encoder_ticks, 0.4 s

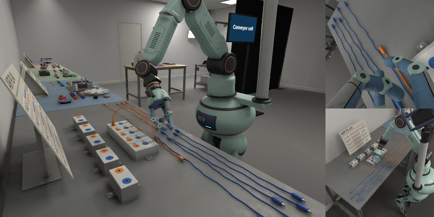R joints 1 30 115 63 49 24, 432 166 113, 1 68 -74, 22 -72 -66, 26, tips 0 28 103, 15 9 146, -15 9 146. Torso joints 286. Base. Camera 826 715 390, -53 -79 -30, -83 55 1
2054,2392,3355,2769,2608,2326,26,0,28,103,15,9,146,-15,9,146,286,0,0,2048

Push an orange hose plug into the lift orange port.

2032,2466,3332,2782,2579,2409,26,0,28,102,15,9,146,-15,8,146,286,0,0,2048
